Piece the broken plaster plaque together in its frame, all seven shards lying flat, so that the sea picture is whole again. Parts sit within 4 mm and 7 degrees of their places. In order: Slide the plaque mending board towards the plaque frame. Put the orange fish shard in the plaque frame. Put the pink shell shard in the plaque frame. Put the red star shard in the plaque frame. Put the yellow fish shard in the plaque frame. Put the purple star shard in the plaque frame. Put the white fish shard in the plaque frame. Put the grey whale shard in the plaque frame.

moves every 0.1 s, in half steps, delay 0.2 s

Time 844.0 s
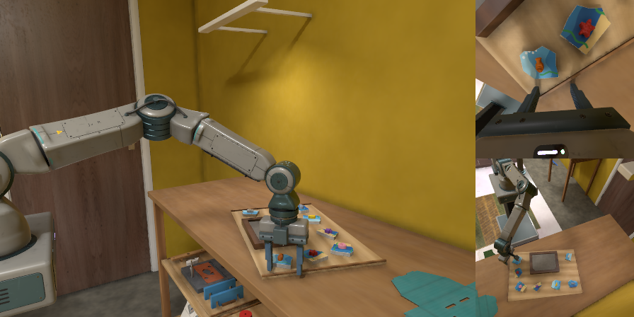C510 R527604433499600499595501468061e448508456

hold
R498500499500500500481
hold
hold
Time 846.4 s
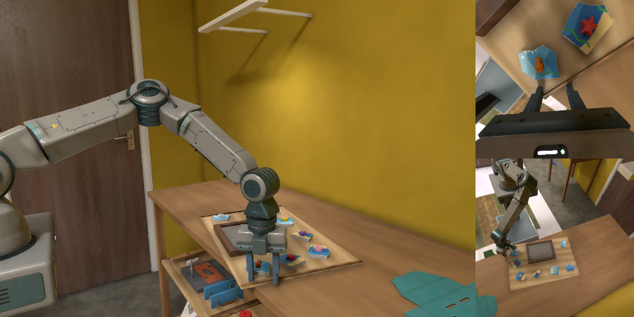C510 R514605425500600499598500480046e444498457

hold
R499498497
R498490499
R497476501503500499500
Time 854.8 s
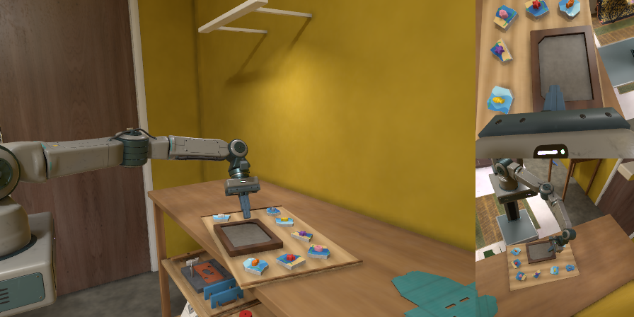C510 R504594502515589456405500468000e420531486

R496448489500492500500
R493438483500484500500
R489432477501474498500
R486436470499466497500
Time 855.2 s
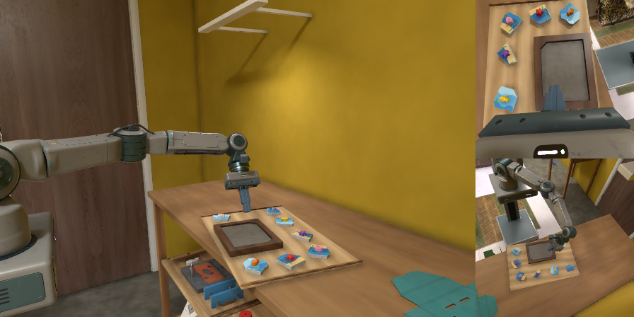C510 R504587501516589456406500465000e418528487

R481458466498462499500
R479478467498460499500
R480496468498460499500
R480500468498460499500
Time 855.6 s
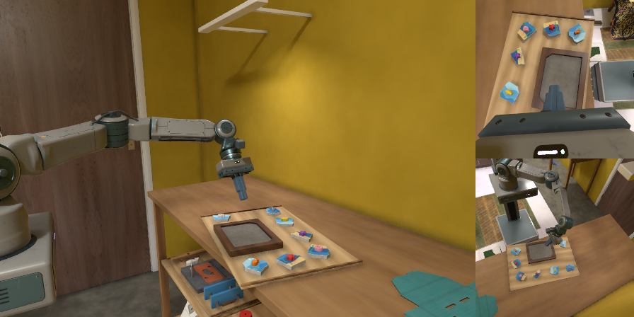C510 R501576495526589461417500444000e404518493

R480502468498460499500
R480502468500460500500
R479502467500460500500
R480500465500462500500
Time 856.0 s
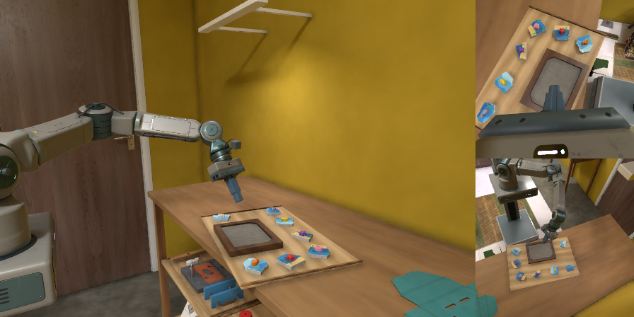C510 R498576489536588470436500423000e391511495

R480500465501462498500
R482500464499460497500
R483500467498460499500
R483500467500460500500
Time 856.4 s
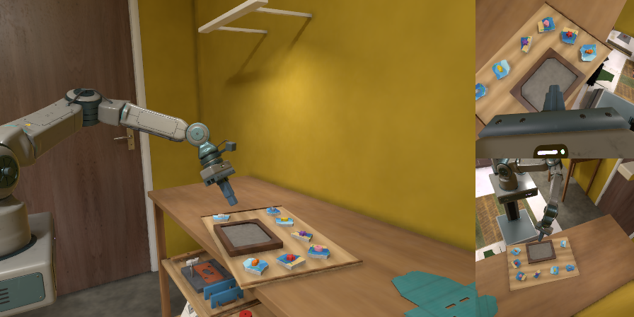C510 R495576483543588480456501410000e384500494

R483500467500460500500
R483500467500460500500
R484502470500460500500
R484504470500462500500
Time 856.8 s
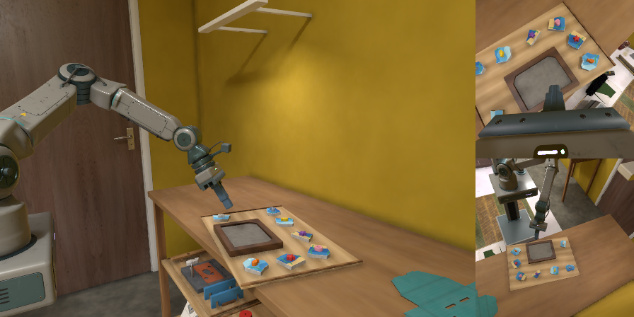C510 R492576475547588494486500401000e385483486

R486510470501466498500
R488514476501470498500
R493514483500480500500
R494512490
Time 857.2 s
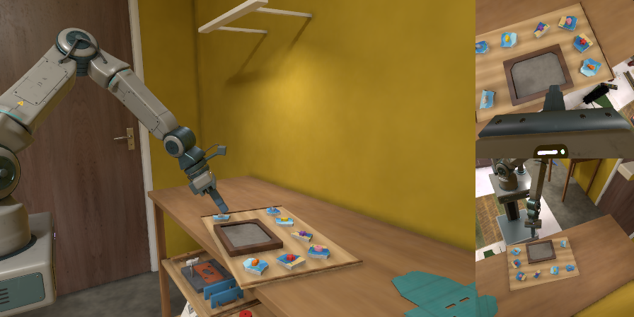C510 R489577470548587506511501401000e396465469

hold
R496506498500498500500
hold
hold
